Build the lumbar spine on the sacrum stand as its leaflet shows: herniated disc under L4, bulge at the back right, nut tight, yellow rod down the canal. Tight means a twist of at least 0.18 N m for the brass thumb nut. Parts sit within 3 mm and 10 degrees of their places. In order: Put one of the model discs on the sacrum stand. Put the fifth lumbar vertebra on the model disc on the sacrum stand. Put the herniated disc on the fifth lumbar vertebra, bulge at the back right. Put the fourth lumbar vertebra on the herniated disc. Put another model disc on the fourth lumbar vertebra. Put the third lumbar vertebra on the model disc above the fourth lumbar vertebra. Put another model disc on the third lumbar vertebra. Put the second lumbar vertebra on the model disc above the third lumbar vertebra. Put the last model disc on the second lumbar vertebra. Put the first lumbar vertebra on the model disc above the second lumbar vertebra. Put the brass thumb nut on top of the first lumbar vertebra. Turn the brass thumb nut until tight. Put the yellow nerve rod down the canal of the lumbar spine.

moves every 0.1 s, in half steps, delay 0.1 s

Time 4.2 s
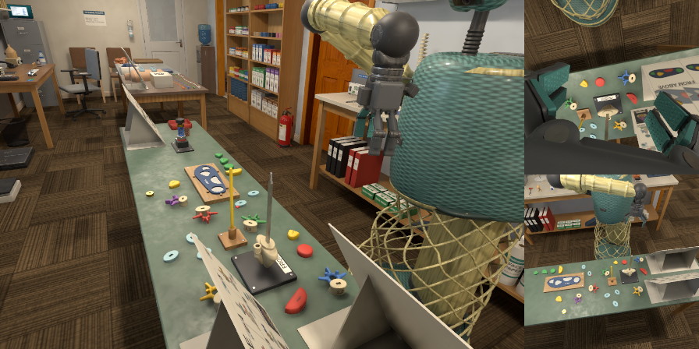C525 R564557413500600500497500400112e544485531

hold
B500500503
B502500512
B503500525
R499502497 B504500537
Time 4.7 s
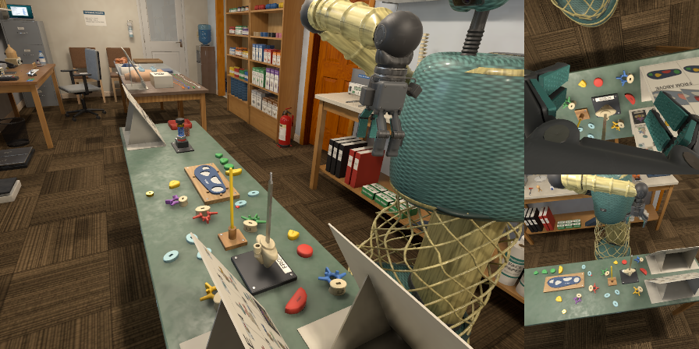C525 R566556411500600500500500400112e543485529

R502500496 B506500548
B508500557
R501500498 B508500566
B509501572
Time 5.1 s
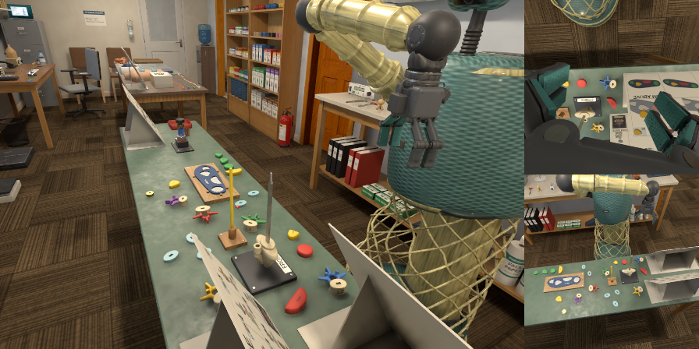C525 R577556396500600500515500401112e537485512

B510501575
B510501577
R500500500 B509501577
B509501575
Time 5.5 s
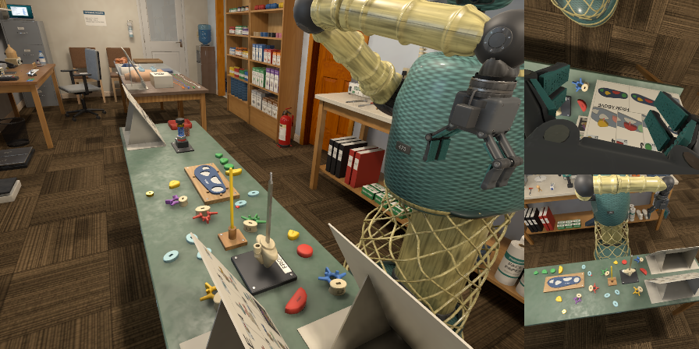C525 R595557379500600500534500406112e533485481

B509501570
B508501563
B507500555
B506500545
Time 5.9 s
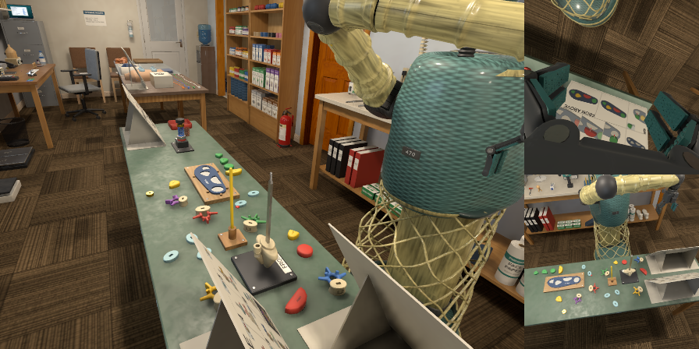C525 R618557366500600500553500415112e536485453

R499500502 B505500534
B503500522
B501500510
R498498504
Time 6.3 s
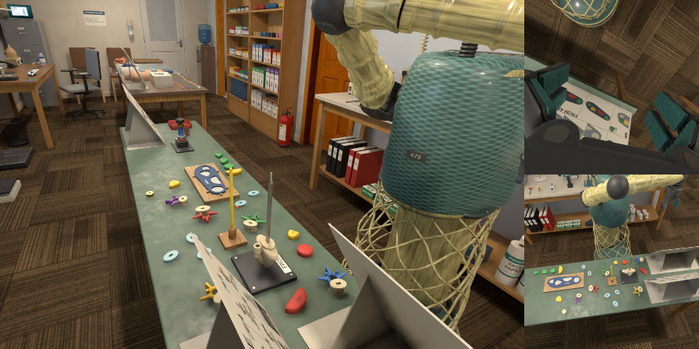C525 R631557361500600500562500422112e539485439

hold
R498500499
hold
hold
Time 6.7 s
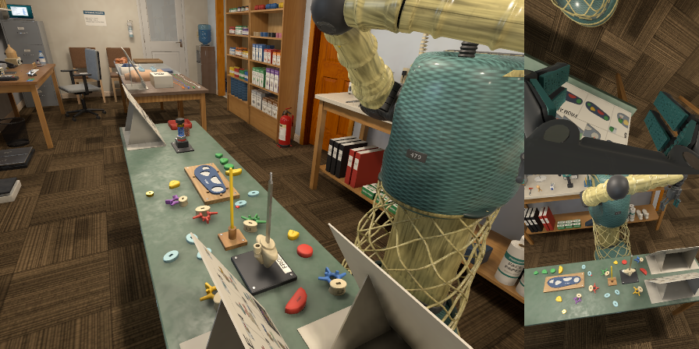C525 R630557361500600500562500422112e539485438

hold
R478506506500500500460
R452512510500500500460
R418516508500500500460
R394516502500500500466
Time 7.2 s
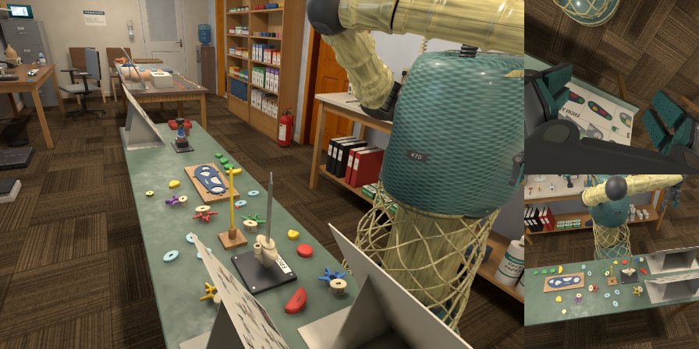C525 R626558362500600500562500422098e535486441

R381514494
R374514489
R369512485
R368510487500504500500
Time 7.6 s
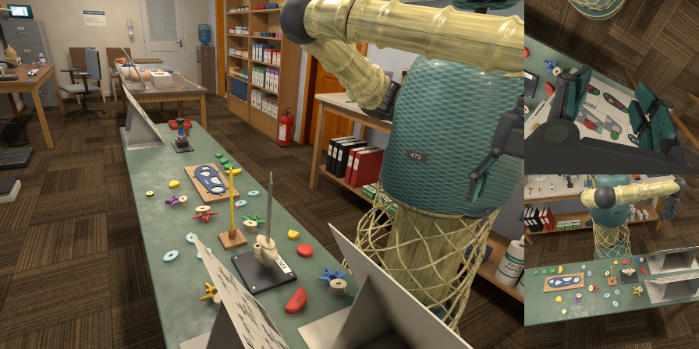C525 R601561361500600500562500422065e521492451

R369512491503510497500
R371510496504514495500
R369508500504522491500
R369504506506528487500
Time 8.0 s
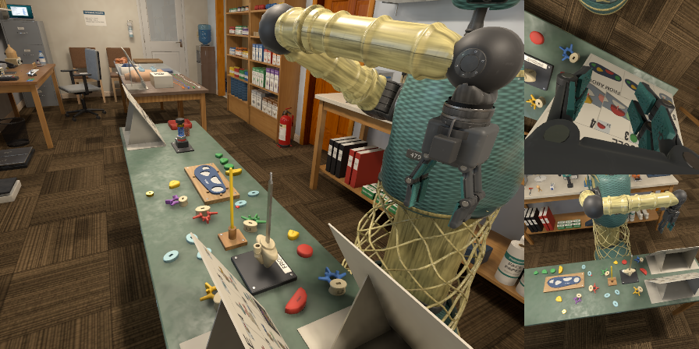C525 R572564360503600502557499418065e509499462

R373502512506532485500
R377504519507536483500
R378508526506540481500
R379510533505542478500
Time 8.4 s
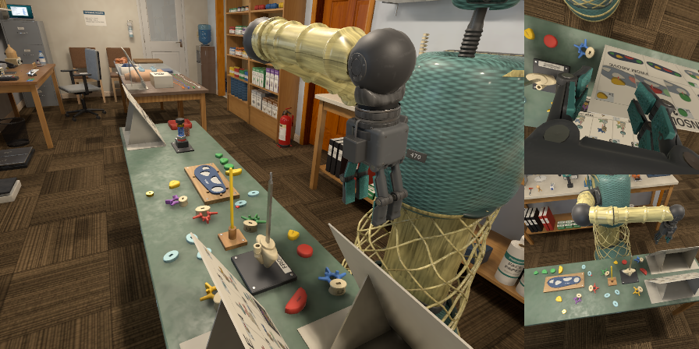C525 R544565362516599504536498407065e499506475

R383514539503542477500
R387518545501544477500
R393528550501544477500
R396536553500544476500
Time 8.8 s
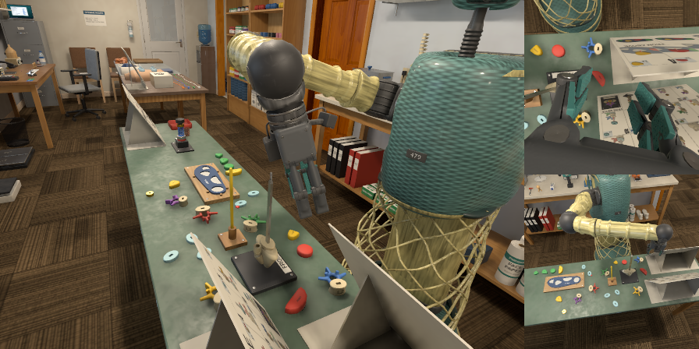C525 R519568371533594498504497400065e489515492

R401546557498542475500
R408554562497540477500
R412560567496538479500
R413562569495536481500
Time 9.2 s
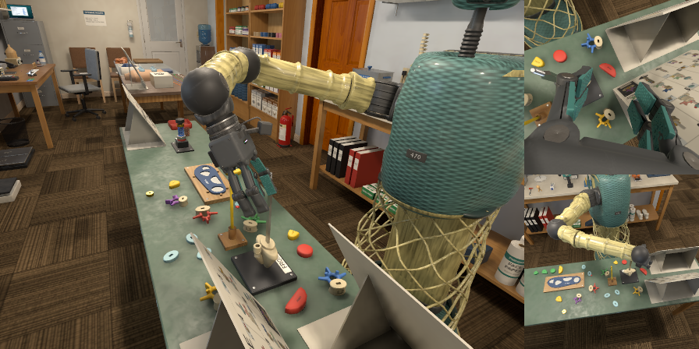C525 R497577384547587484472498404065e483527512

R414570568495532482500
R419576565494526484500
R427584564496520489500
R434588563497514492500
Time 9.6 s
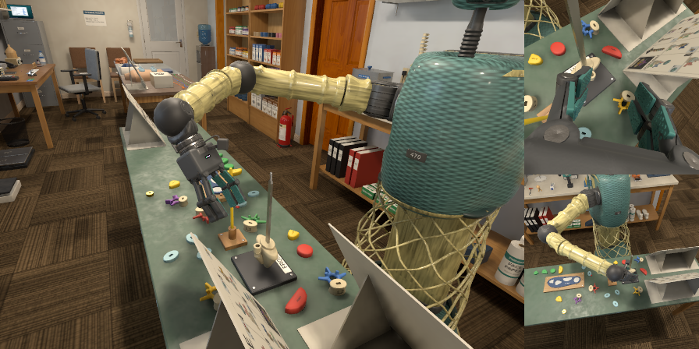C525 R479592398553579469450499414065e480540532

R445594551499508497500
R457596538500504500500
R476586520
R489570510
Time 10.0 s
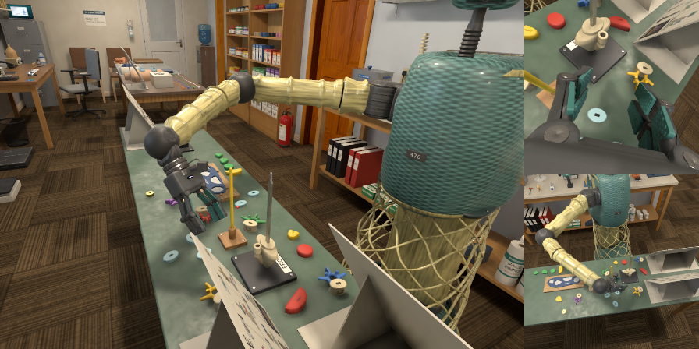C525 R467610409553576464444500417065e480550541

R499548502
R502530501
R502514501
hold
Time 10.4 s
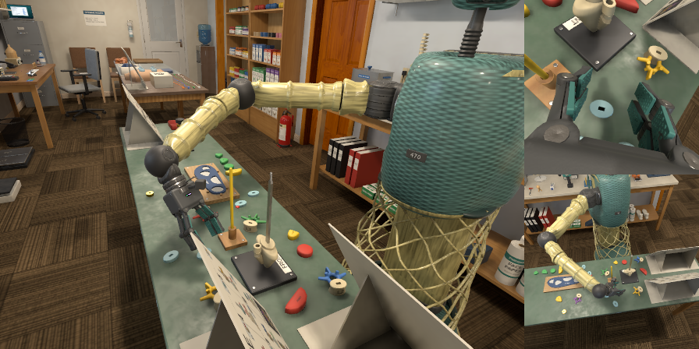C525 R465624411553576464444500417065e480555541

R501498498
hold
hold
hold
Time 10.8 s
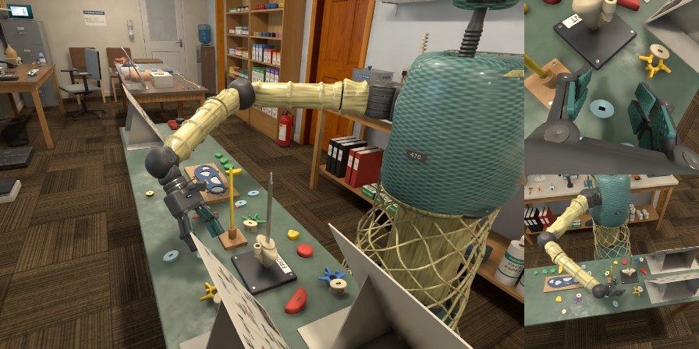C525 R465625411553577464444500417065e480555541

R501498498
hold
R503498499
R503498499
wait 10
R498514506
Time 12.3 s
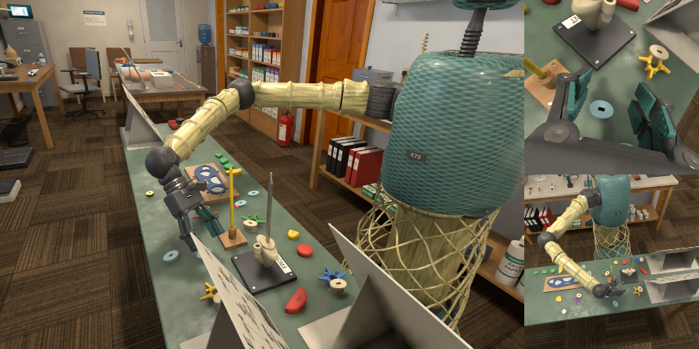C525 R465625411553577464444500417065e480555540

R496528509
R497536512
R498538510
R499532506500502500500
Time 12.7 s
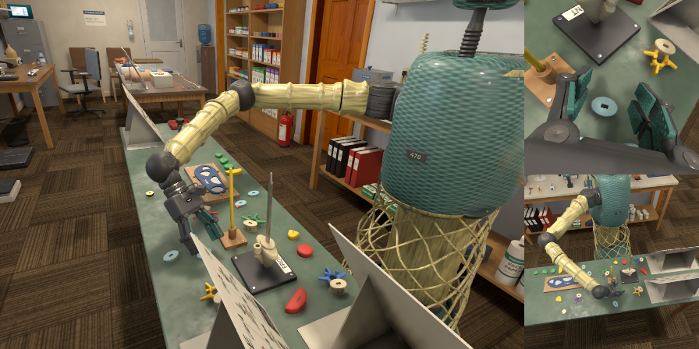C525 R465628412553577464444500417065e480557541

R499522502
R500510500
R503504499
hold
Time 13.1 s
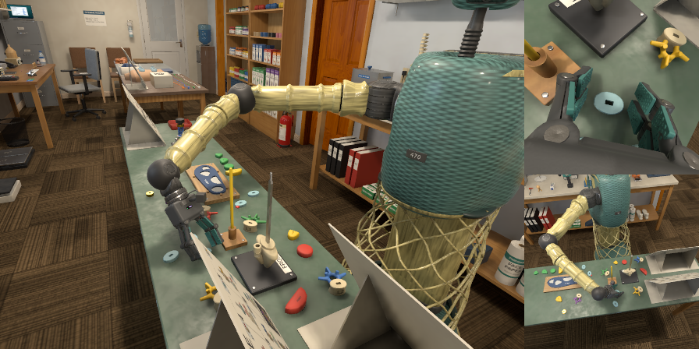C525 R464635414553576463443500418065e481559541

R503500499500500500475
hold
hold
hold
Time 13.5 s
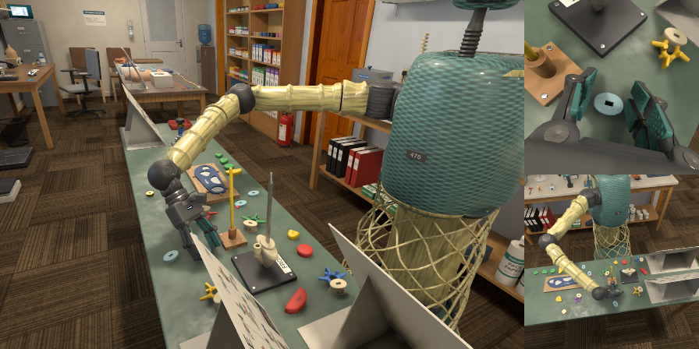C525 R464635413553576463443500418046e481559541

R500498500
hold
R500498500500500500490
hold
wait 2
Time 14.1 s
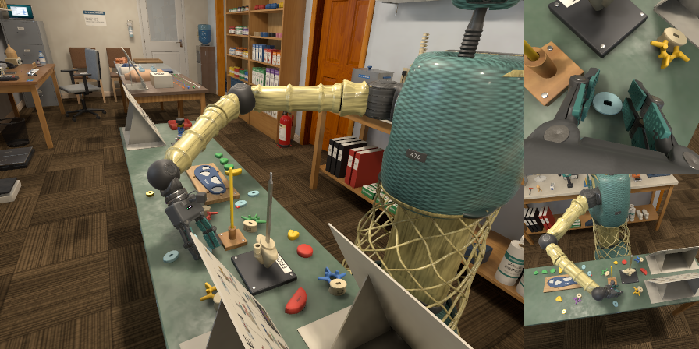C525 R464635414553576463443500418046e481559541

hold
R501476498
R501448498500502500500
R503416499502510501500
R502398501502520501500
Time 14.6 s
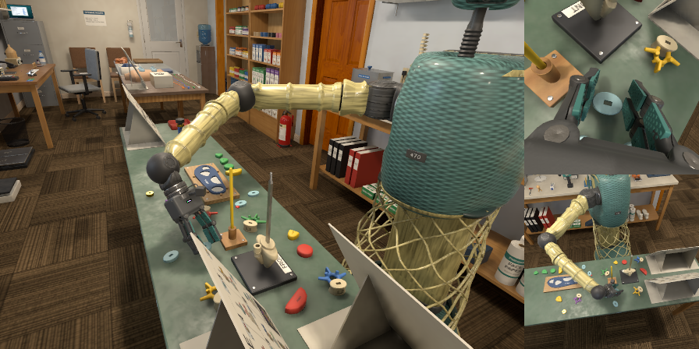C525 R464628413552577462442500419046e481557542

R502386501500532500500
R502386501500544500500
R501390498500554500500
R501396498500562500500
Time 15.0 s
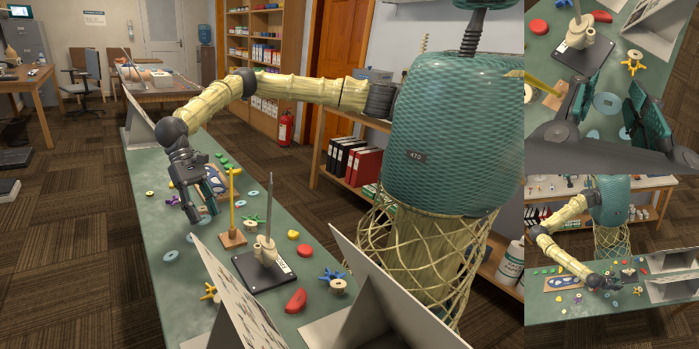C525 R464604414540577450422500438046e482546552

R503402497500564500500
R508408497500564500500
R512416497500562500500
R514420497500560500500
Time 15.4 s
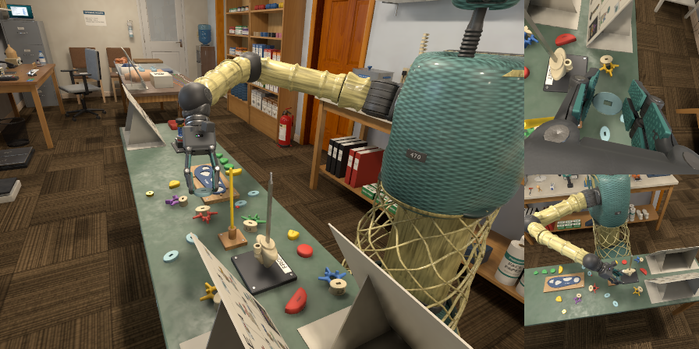C525 R465586413516577439403500475046e487532564

R517424496500558500500
R519426495500556500500
R525428493502556501500
R534432493502556501500
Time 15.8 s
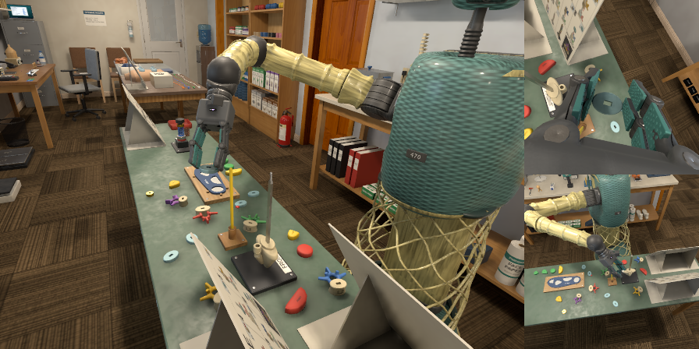C525 R469567412485577438403500523046e491518568

R542434494500556500500
R556436491500558500500
R573434488500562500500
R586450478502560501500
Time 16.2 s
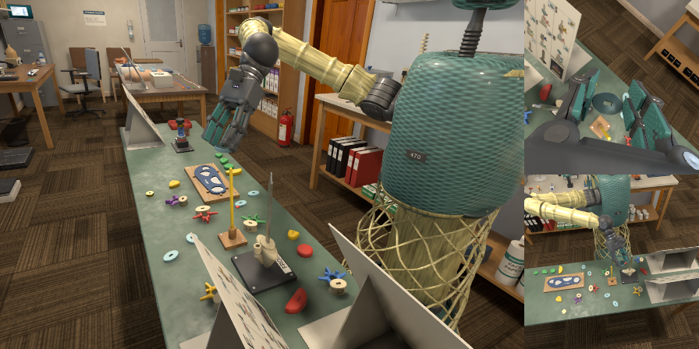C525 R479553411461577449421500561046e495502562

R593476472502552501500e520420398
R590508469503542499500
R581536470501530498500
R560552476500518500500
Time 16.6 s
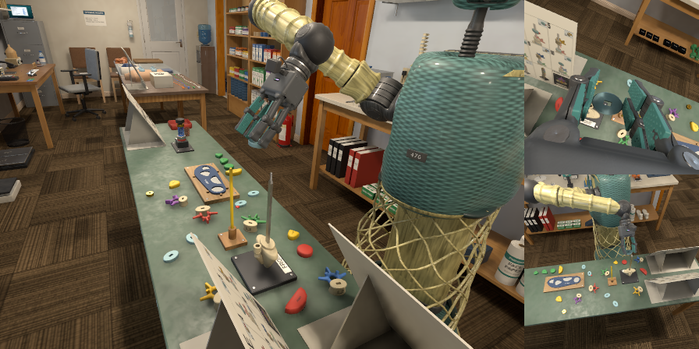C525 R496549406446576464445500583046e500485542

R537556485500508500500
R516548494501502498500
R505534498
R503518499
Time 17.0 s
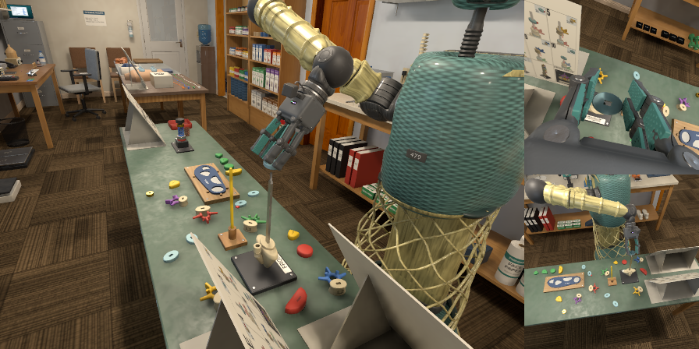C525 R504561403444577469452500588046e500483530

R503506499
R500502500
hold
hold
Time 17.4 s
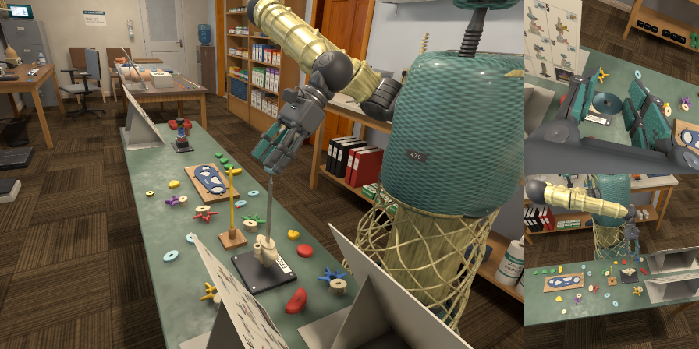C525 R504562402444577469452500588046e499484529

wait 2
R502500496500502500500
R501502494500504500500
R501506494
R502510496
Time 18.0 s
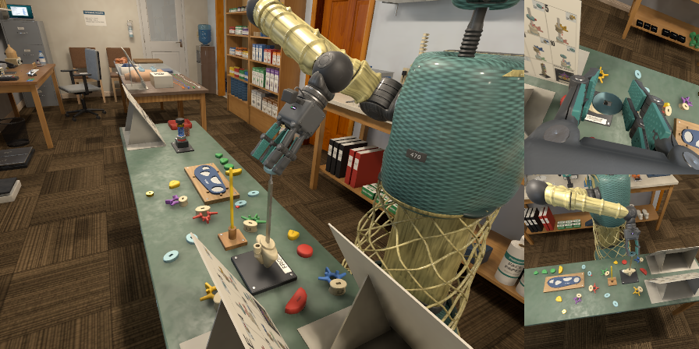C525 R504562402443577470453500588046e499483528

R502512501
R502512501
R501508498
hold
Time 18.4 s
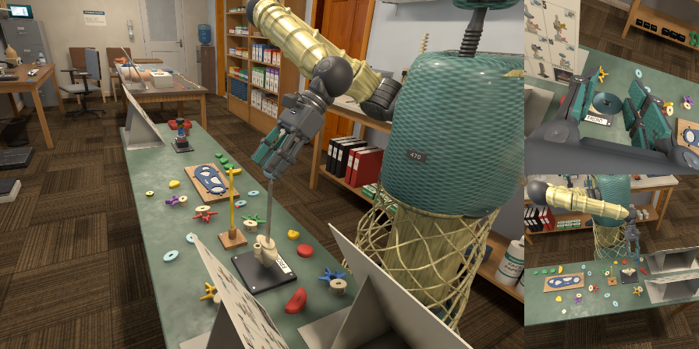C525 R504565402443577470454500589046e499484527

hold
hold
R502508501
R502516501
R502522501
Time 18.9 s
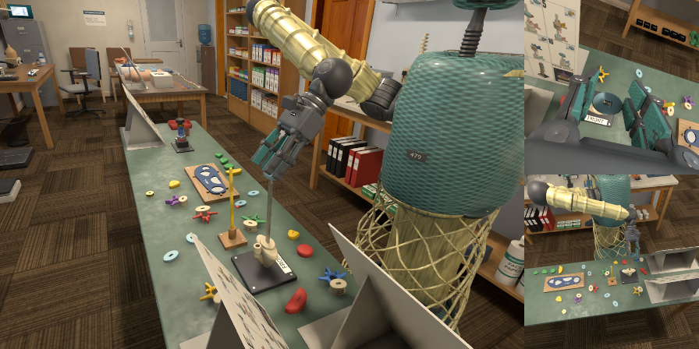C525 R504566401443577470454500589046e498485526

R502526501
R503538499
R503554499e486526481
R503574497e481538474
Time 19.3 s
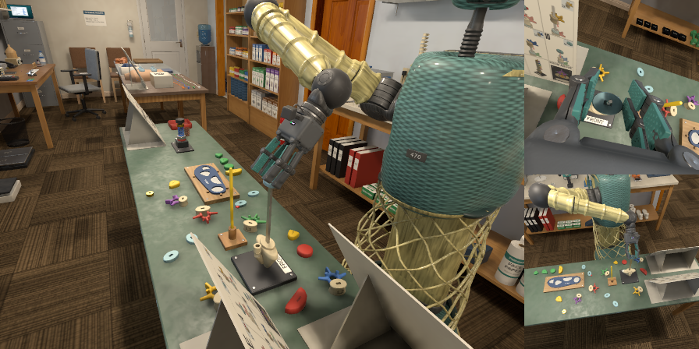C525 R504572402443577470454500589046e497487524

R503588497e479544467
R503592497e479546467
R503590497e479548469
R503590497
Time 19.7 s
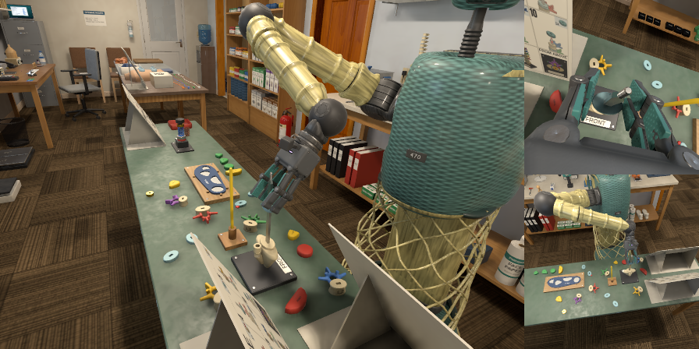C525 R504589402443577471454499589046e493495518

R502590494
R503576497
R503558497
R505536498
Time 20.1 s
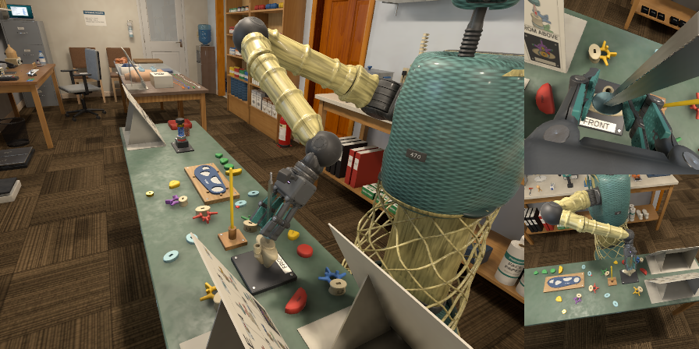C525 R504606402443577471454499589046e489505512

R503518497
hold
hold
R501500498500500500500
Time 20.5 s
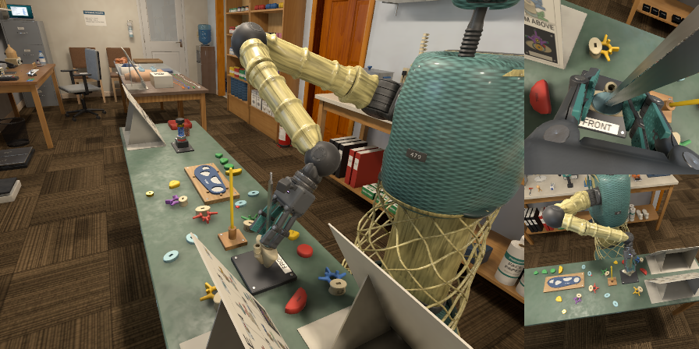C525 R504612402443577471454499589046e488508510

hold
hold
hold
R500500500
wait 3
R501500498500500500514
R501500498500500500513
R501502498
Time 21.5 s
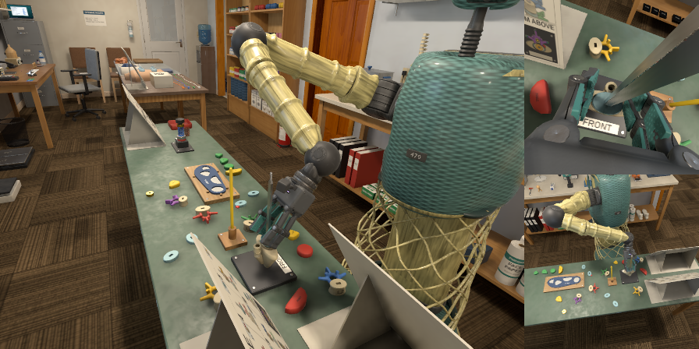C525 R504612402443577470454500589048e488508510

hold
hold
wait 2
R507488503
R519472511
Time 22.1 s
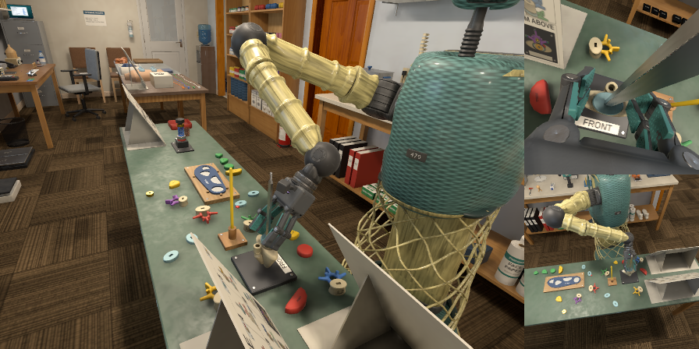C525 R504613401443577470454500589059e488508510

R534448521500496500500
R544424530503490499511
R541408542506482496500
R525400552509472493500
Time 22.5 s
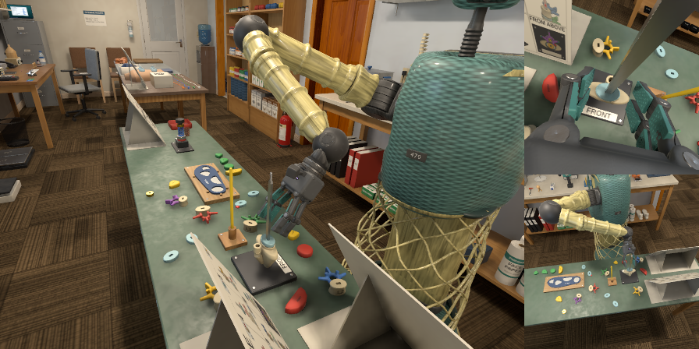C525 R511602405444577469451499587059e490501515

R500404561510462491500
R473414567510456491500e520496676
R454430565508452491500e520522676
R448450560506452492500e526528657
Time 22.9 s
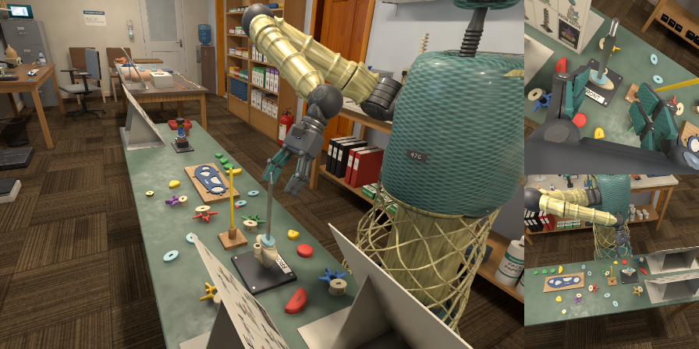C525 R512582418457582461430497571070e495494545

R444464554505452493500e523542634
R443480552504452495500
R438496552502452494500
R438510552500452496500
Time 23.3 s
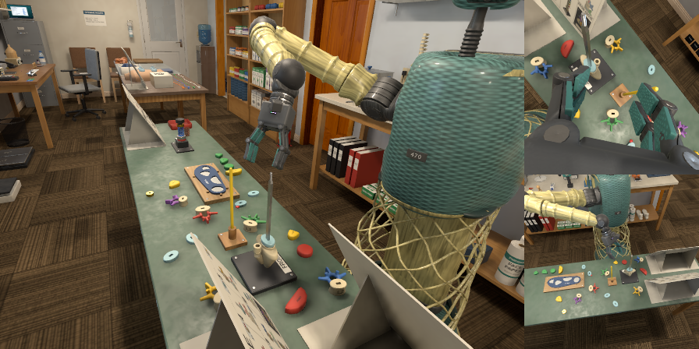C525 R501574430477585453409499541070e500503575

R440524548497452497500
R441536546494452498500
R439548546493452497500
R440556544492452499500
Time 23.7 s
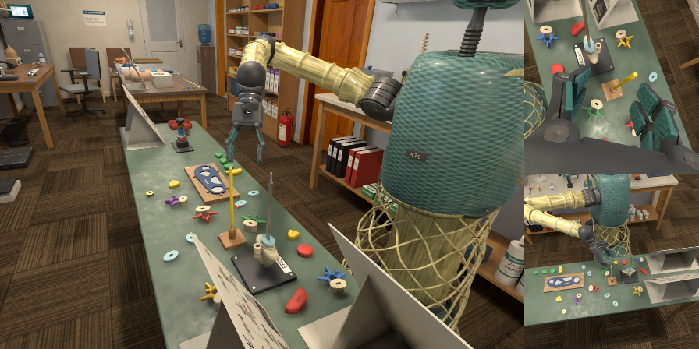C525 R487579441498584446400502507070e502520591

R434566546489452500500
R429574548489454500500
R425582548489460500500
R424588545488468502500
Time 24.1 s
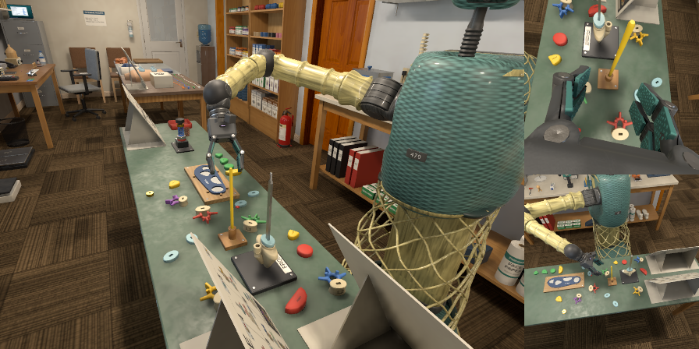C525 R473593452519580443404503471070e503532597

R431588540493480501500
R437586534497490501500
R452576525
R468566514
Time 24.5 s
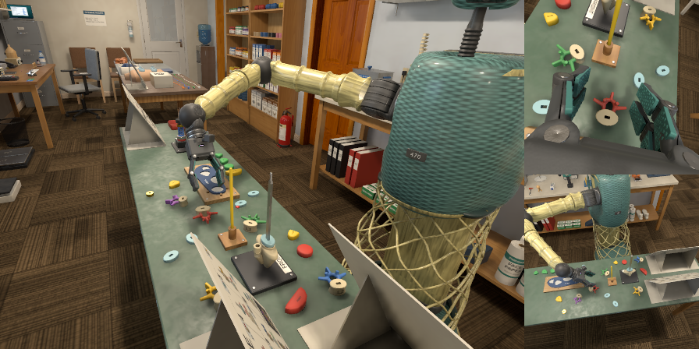C525 R458612461529576443410501455070e500539595

R484548506
R497532501
R502516501
R503506499
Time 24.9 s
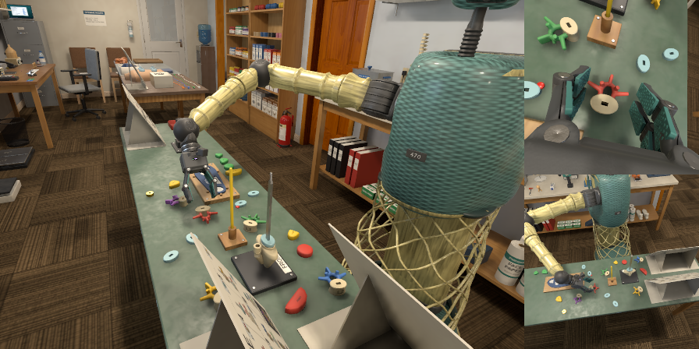C525 R453623463529577443411501455070e498541592

hold
hold
hold
hold
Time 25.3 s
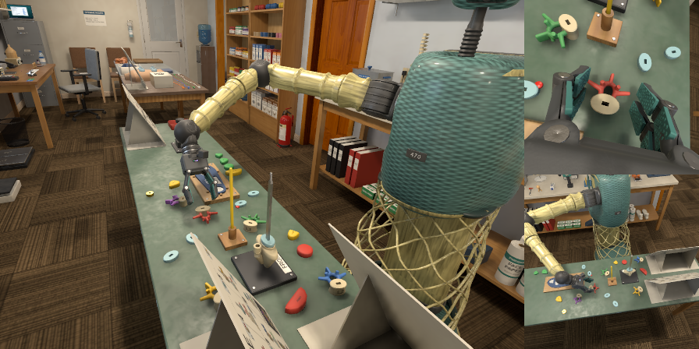C525 R453624463529577443410500455070e498542592

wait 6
R500502500
R502514501500502500500
R503526499500506500500
R501536498499506502500
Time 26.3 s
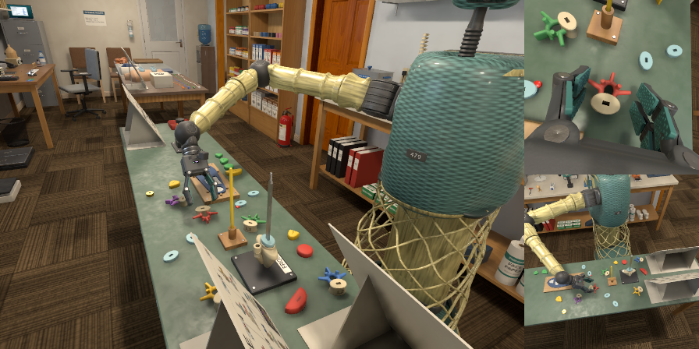C525 R453626463528577443410501456070e498542592

R501538498499504502500
R503530499500504500500
R503518499
R503510499
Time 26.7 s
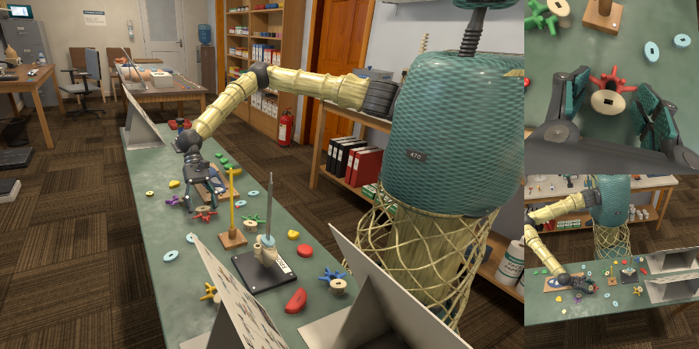C525 R453633463526577441409500460070e498544591

hold
hold
R502498501500500500475
hold
